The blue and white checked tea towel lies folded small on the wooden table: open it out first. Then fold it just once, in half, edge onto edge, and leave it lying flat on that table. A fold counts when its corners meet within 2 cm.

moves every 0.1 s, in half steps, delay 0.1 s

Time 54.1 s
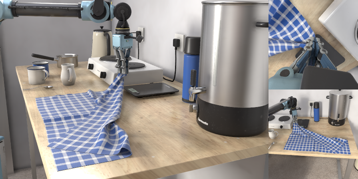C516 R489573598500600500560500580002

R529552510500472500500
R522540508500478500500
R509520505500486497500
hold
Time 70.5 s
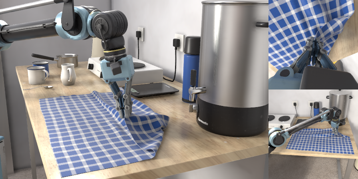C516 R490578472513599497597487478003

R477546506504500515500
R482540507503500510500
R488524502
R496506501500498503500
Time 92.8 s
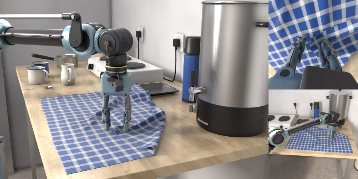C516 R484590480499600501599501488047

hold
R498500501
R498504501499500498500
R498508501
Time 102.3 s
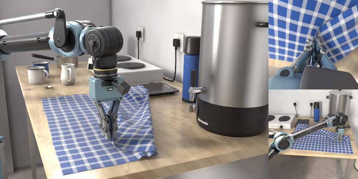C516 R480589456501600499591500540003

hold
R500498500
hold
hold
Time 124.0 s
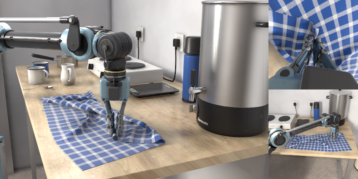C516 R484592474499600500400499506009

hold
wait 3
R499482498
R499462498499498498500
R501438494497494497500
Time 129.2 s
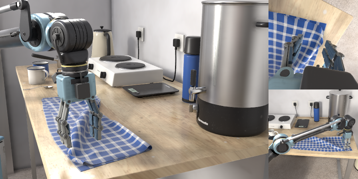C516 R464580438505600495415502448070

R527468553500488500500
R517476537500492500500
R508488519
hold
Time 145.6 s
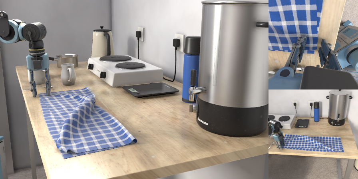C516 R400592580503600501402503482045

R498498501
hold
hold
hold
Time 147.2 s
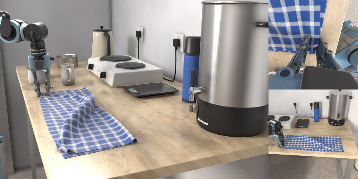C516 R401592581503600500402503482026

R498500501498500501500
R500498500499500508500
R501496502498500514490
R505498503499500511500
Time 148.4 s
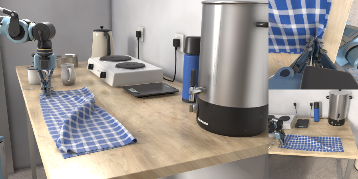C516 R405592581496600499402496482003

hold
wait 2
R503486503500500497500
R507472505502500493500
R509464505502500493500
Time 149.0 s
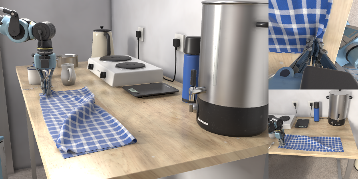C516 R405590581497600499402497482003

R511462507
R511464507500500497500
R508468507
hold
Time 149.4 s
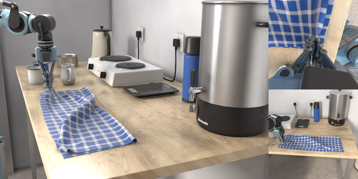C516 R408582583500600500402500482003

R501492502
hold
hold
hold
R499482506500510500500
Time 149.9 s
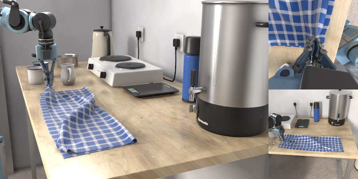C516 R408581583500600500402500482003

R502466512500520500500
R503454516498524501500
R503452516498524501500
R498454514500524500500
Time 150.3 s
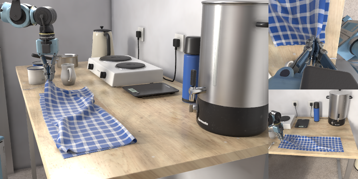C516 R409573585499600499400499498003

R496462511502520499500
R496478508
R498490504500504500500
hold
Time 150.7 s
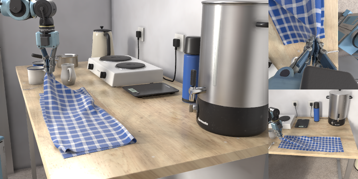C516 R409568587500600500400500507003

hold
hold
hold
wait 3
R494514502500502500500
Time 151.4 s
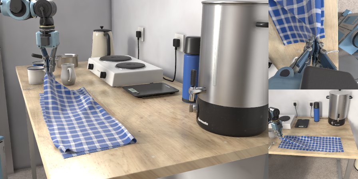C516 R409568587500600500400500507003

R491532505500504500500
R488542504500506500500
R487544506
R484544503
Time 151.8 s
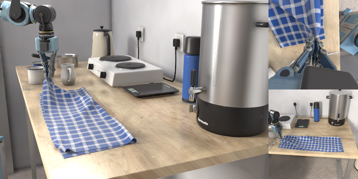C516 R407575587500600500400500510003

R483542501
R482536499
R483528498
R483524495
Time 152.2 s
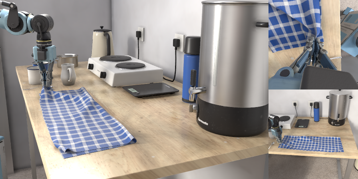C516 R404584587500600500400500510003

R483520495
hold
hold
R498498501500502500500
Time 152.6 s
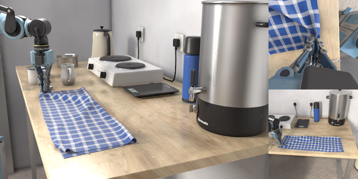C516 R402588586500600500400500510003

hold
hold
R507500502
R517502505499500498519
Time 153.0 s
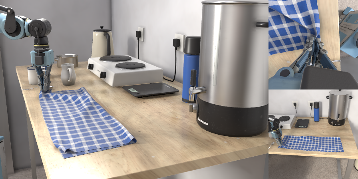C516 R402588586500600500401500511003

R515500503
hold
R498496501
hold
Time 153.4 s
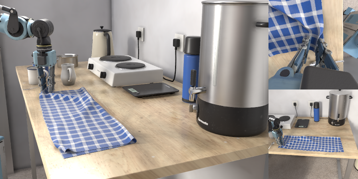C516 R404588587500600500401500511022

R493498503
R487500503
R480502503
R477504503
R480496503
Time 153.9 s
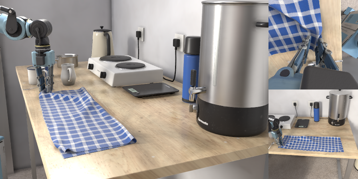C516 R402589587500600500401500511022

R486484501500498500540
R496468501500494500540
R508460501500488500540
R527468502500470500533
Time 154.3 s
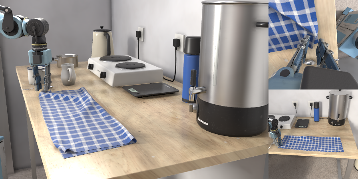C516 R400585587500600500400500508049

R540482502500450500500
R541490500500448500500
R534492501500456500500
R518496501500474500500
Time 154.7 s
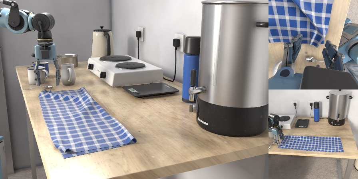C516 R408582587500600500403500476070

R506498501
hold
hold
R505486483500498497494
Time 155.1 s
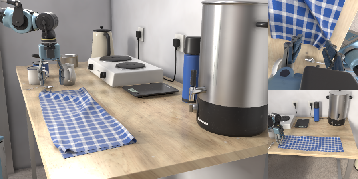C516 R410582587500600500405500469070

R516472462500494497500
R527460438500488500500
R535454418500486500493
R540458399499484498500
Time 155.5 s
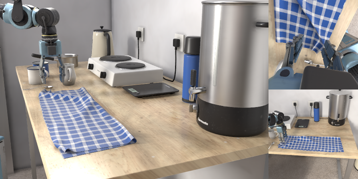C516 R414576578500600501407500463061

R542470387499480498500
R543480381497480500500
R542488377497480500500
R541490378497480500500
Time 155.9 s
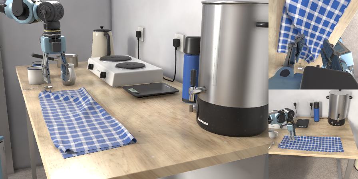C516 R424570551500600501414501449057

R542490377497480500500
R542490379496480498500
R543492378496480498500
R542492377497480500500
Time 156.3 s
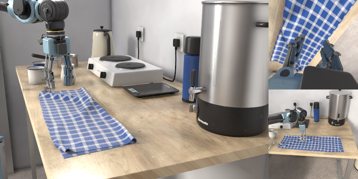C516 R432569529501600501421501438057

R542494377497480500500
R539498376499478498500
R538502378499478498500
R536508376497480500500
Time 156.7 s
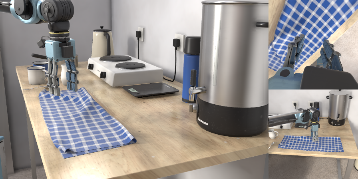C516 R441568500501600501433501426057

R535512377497480500500
R534514376497480500500
R534514376497480500500
R535514377496480498500
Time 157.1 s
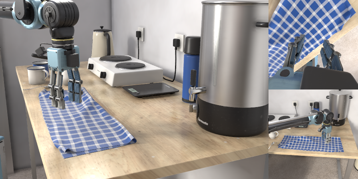C516 R449571474500600501445501417057

R535516377497480497500
R531514385499480498500
R528512398497482500500
R521508424497486500500
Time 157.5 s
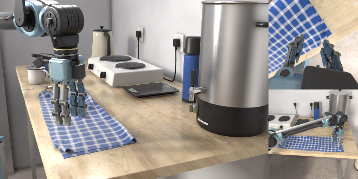C516 R455574452500600501456501410057

R514506448499492498500
R507504474499496498500
R501500492
hold
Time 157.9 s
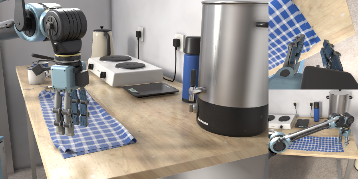C516 R457575443501600501461501408057

hold
R489508506500516500482
R479518509498532501500
R470524511498544501500
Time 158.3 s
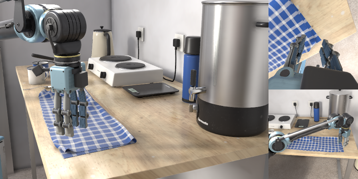C516 R455577443500600500451500413038

R470526514500548500500
R472524513500544500500
R478518510501534502500
R487508506501520502500
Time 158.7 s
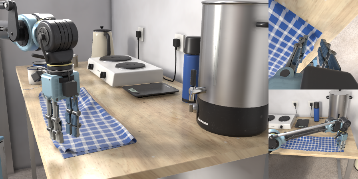C516 R451583446500600499429500430039

hold
R498498501
hold
hold
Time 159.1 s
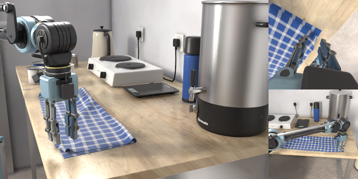C516 R450584446500600500425500434039

hold
R496500501500500500461
R494502499
R492504499
R492504499
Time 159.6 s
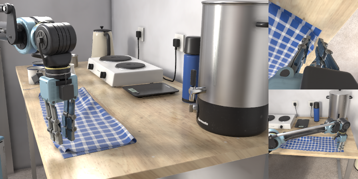C516 R449584446500600500425500434000

R492504499
R493506498
R493508498
R494512499
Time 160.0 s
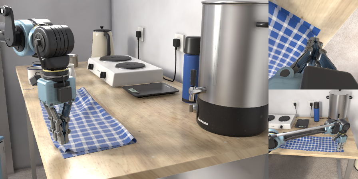C516 R448586445500600500425500434000

R498516501
R501516502
R501510502
R498502501
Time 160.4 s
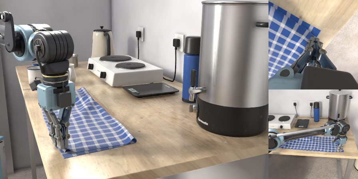C516 R448590446500600500425500434000

hold
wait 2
R500498503
R505500506502498499500
R509500508
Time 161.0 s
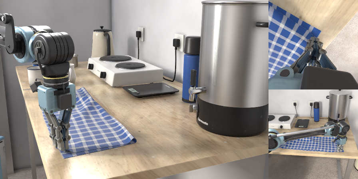C516 R448590446500600500425500434000

R508498507
R508498507
R508498507
R509500508
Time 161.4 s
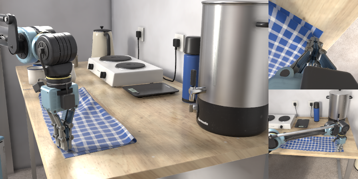C516 R450590447500600500425500434000

R506498508
R508498507
R508498507
R509498508
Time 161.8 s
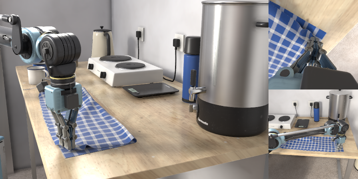C516 R452591449500600500425500434000

R506498508
R508498507
R508500507
R509500508
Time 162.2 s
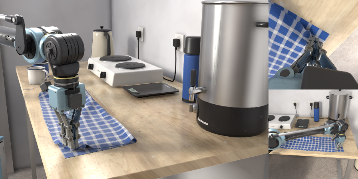C516 R454591450500600500425500434000

R508498509
R509498508
R508498507
R505502503
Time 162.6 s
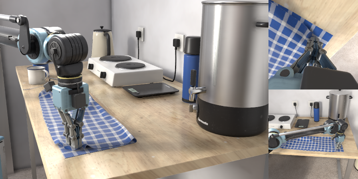C516 R456591451500600500425500434000

R503504503
R500504503
R498504501
R498498501
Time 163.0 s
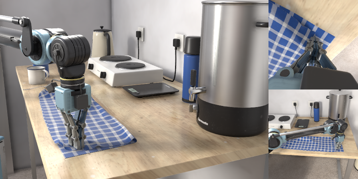C516 R457592452500600500425500434000

hold
hold
R497498500
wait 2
R497480500
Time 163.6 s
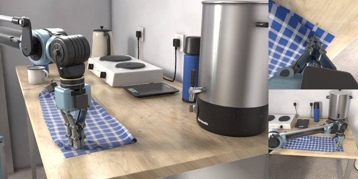C516 R457592452500600500425500434000

R496462498500500500540
R488456494500492500540
R480464491499482498540
R472474487499476498524
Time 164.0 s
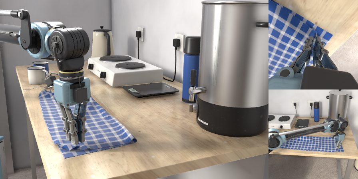C516 R456587452500600500427500432018

R470482488498474501500
R480490491498484501500
R492496496500494500500
R497498500
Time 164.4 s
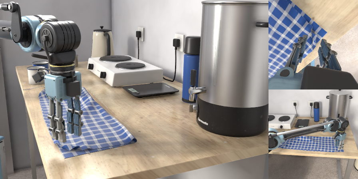C516 R451583449500600500438500421042

hold
R497498503500498500514
R495510509500480500500
R493522516499464498500
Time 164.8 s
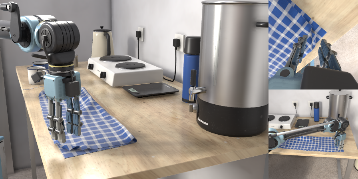C516 R451584449500600500440500420048

R493528516499466498500
R496526511500480500500
R499522508500490500500
R503514510
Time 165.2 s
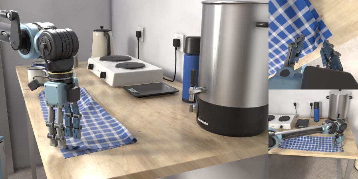C516 R450589452500600500456500410056

R503502513
R504492515
R504486515
R507484515
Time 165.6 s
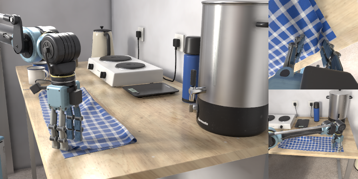C516 R451590455501600500458500409056

R505484516
R505486516
R505490516
R505494516
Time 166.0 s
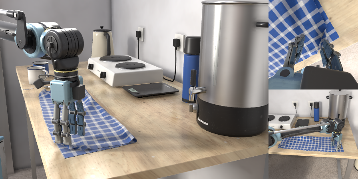C516 R453588458500600500458500409056

R502496512
hold
R498496501
hold
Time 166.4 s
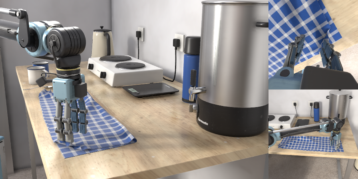C516 R454587460501600500458500409056

R497496500
R495492494501498502500
R492486483500494503500
R486488473500488500500
R482492468500482500500
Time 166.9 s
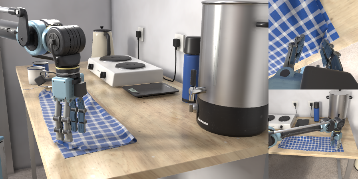C516 R453586457499600500461500408056

R482498465500482500500
R486498473500484500500
R490498485
hold
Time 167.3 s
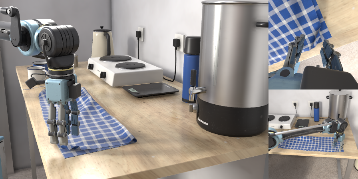C516 R450586451500600500472500404056

hold
R497496500
R497496500500498500508
R495496494499484498500
R494496487499468498500
